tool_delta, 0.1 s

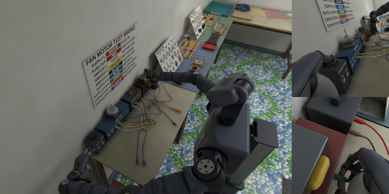R 33 1126 1224, -48 86 -17, 46 41 78, 0, tips 15 36 105, 19 55 108, 7 45 63, -10 43 56, -22 42 51. L -280 1012 511, 36 80 48, 13 47 -87, 96, tips 15 12 123, 21 -106 124, 4 -106 125, -13 -107 122, -28 -104 102. Camera 1166, 1 70 71, 100 -1 0

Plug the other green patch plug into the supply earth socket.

R511498505500500500500t507520487i504481486m500500500r500500500l500500500 L497499501500500500500
